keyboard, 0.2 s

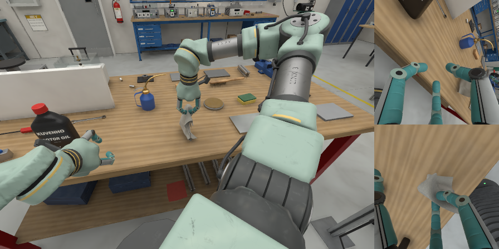R 4 391 542, -1 98 18, 14 18 -97, 68, tips 0 -109 131, 9 2 145, -8 2 145. L -276 390 328, -10 64 76, -9 -77 64, 43, tips 0 30 146, 25 -15 147, -25 -15 146. Camera 533, 0 65 76, 100 0 0

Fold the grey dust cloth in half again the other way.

R> a21 f13 s7 x15
